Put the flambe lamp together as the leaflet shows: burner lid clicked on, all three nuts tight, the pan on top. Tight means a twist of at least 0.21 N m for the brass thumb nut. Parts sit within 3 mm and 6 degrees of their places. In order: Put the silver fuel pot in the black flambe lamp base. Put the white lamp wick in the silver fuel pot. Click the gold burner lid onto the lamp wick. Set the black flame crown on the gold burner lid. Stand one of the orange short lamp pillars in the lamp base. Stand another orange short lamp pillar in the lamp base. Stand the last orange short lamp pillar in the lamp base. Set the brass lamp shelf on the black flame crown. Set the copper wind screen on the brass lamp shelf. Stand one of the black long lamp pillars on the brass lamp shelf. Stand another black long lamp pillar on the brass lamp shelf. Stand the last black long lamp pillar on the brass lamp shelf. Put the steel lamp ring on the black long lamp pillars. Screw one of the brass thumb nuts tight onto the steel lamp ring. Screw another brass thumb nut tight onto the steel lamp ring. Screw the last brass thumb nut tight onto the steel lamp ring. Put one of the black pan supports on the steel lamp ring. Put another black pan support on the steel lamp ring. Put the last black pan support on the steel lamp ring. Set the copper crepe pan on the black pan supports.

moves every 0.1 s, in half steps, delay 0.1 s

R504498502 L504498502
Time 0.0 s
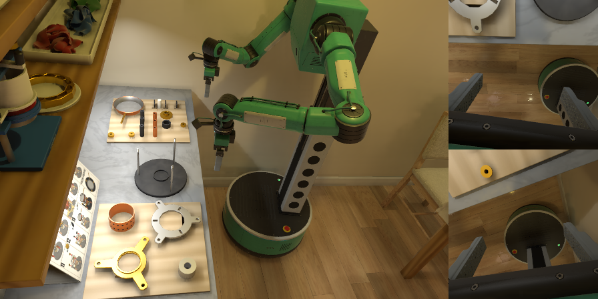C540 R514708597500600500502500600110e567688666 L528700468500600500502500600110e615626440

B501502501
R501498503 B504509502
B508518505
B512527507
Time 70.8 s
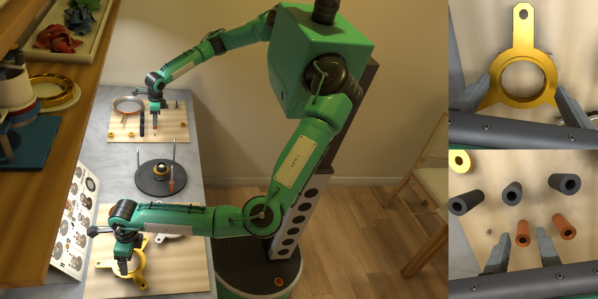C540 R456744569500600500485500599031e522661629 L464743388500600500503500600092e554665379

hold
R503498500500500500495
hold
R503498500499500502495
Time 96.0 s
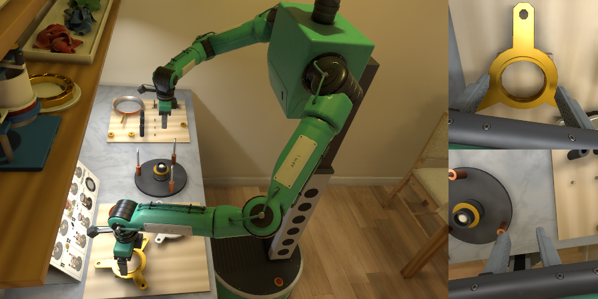C540 R469712528500600500485500599036e508659613 L464743388500600500503500600092e554664379

R434506568
R434514566 L502498501
R438528564 L502500501
R446544557 L503502502
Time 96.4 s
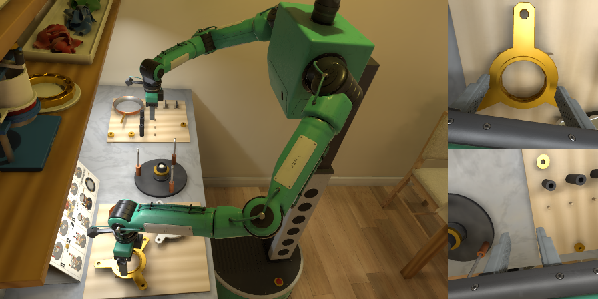C540 R452716543500600500485500599036e508655618 L464744388500600500503500600092e554665379

R457560548 L504504501
R470568537 L503506500
R480568527 L502510501
R488560516 L502510501
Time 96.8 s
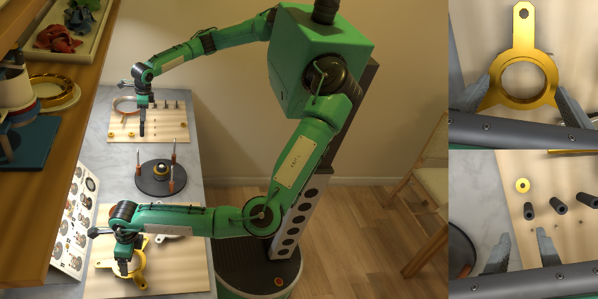C540 R445728551500600500485500599036e510658617 L464745388500600500503500600092e554665380

R497550508e499512482 L502508501
R500538503 L502506501
R502530501 L502506501
R503524500 L503506502
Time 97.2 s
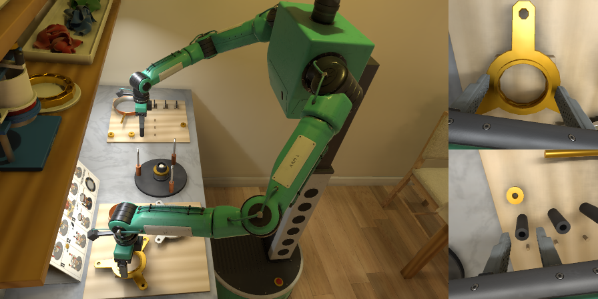C540 R444740553500600500485500599036e510661614 L464748388500600500503500600092e553666381

R503518500
R501510498 L503500500
hold
hold
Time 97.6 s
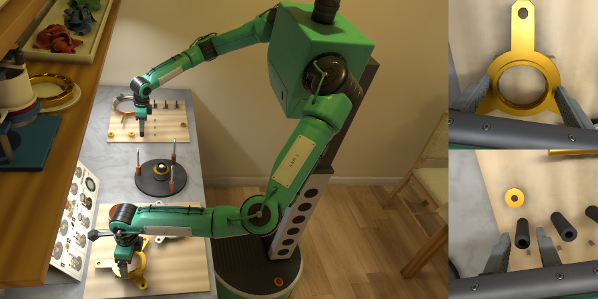C540 R444743553500600500485500599036e511662613 L464748388500600500503500600092e553666381

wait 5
L504502501
L506502499500500500460
L506504499500500500460
L506504499500500500460
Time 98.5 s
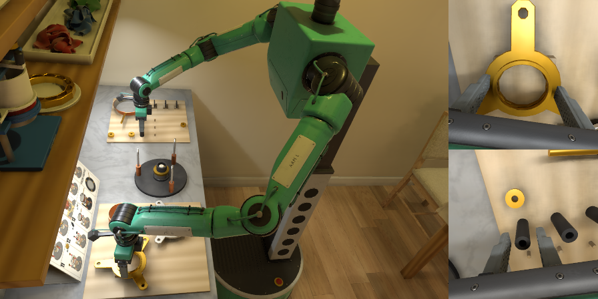C540 R444743553500600500485500599036e511662613 L464748388500600500503500600079e554666381

L504504501500500500490
R501498498 L504504501500500500490
L504504501500500500490
hold
hold
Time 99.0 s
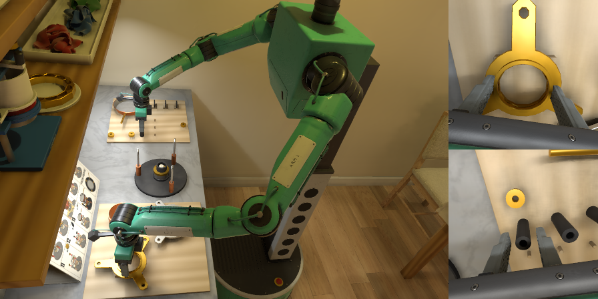C540 R444743552500600500485500599036e511662613 L464748388499600500503500600079e554666381

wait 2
L504498501
L504490501
L502478501
L499462502
L500450503
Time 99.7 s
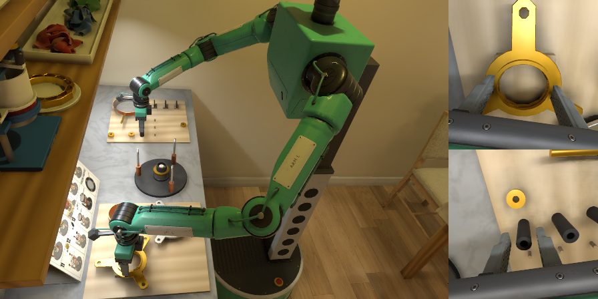C540 R443743552500600500485500599036e511662613 L464744388500600500503500600079e554665379

L503440502
L502432504
L502426504e495474479
L502420507
